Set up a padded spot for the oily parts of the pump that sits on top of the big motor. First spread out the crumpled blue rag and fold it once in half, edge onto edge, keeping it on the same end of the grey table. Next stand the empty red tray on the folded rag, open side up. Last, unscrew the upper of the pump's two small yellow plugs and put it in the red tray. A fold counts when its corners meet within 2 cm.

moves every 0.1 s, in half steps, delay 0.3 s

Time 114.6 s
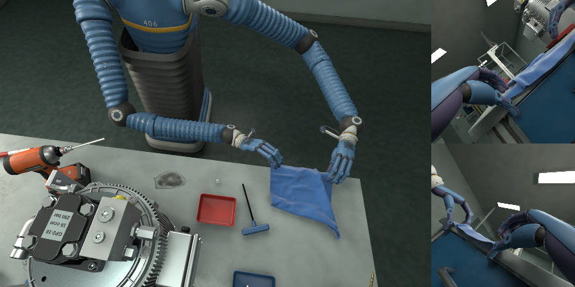C562 R566710336567527431519404480047t515510644i523572642m506572642r490573637e404711395 L617713324467564431528577558051t515491644i523426642m506425642r489425637e615690491

R499482502
Lm500501499
R499496502 Lm500502499
Li500501500
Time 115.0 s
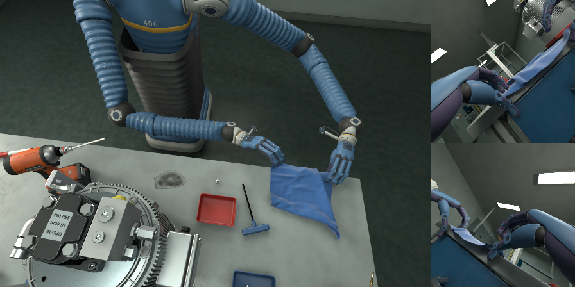C562 R566705336567527431519404480047t515510644i523572642m506572642r490573637e403710395 L617714324467564431527577557051t515491644i523426642m506425643r489425637e613695490

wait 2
L499498502m500502500
L499500502
L499502502
L498502504
L501500507i500502500m500503500
L502500510m500504500
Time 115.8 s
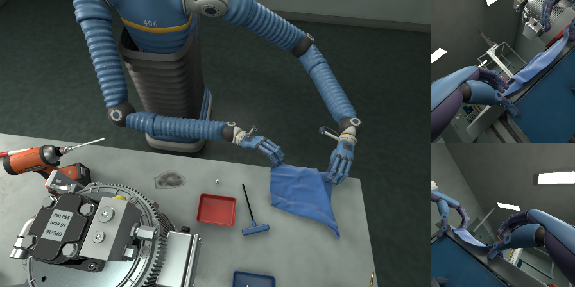C562 R566705336567527431519404480047t515510644i523572642m506572642r490573637e403710395 L617714324467564430527577557051t515491644i523425642m506425642r489425637e612695490

L503500512m500505499
L503500512i500504499m500506499
L503500512
L503500512m500507499
